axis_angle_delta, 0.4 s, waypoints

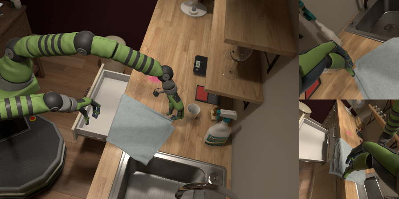R 513 395 1028, 24 18 -95, -29 95 11, 33, tips 15 17 147, 23 64 144, 6 65 144. L 658 767 979, -9 -3 -100, -94 -33 9, 14, tips 15 -26 147, 23 -56 143, 6 -56 143. Camera 1200 160 2098, -48 40 -79, 54 84 10

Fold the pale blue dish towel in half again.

right position: 0.0 -0.1 0.1; gripper: 3.3; thumb: 0.0 0.0 0.0; index: 0.0 0.1 0.0; middle: 0.0 0.0 0.0
left position: -0.1 0.5 -0.1; rotation: -0.04 0.04 1.00 1.5; gripper: 1.4; thumb: 0.0 0.0 0.0; index: 0.0 0.1 0.0; middle: -0.1 0.0 0.0
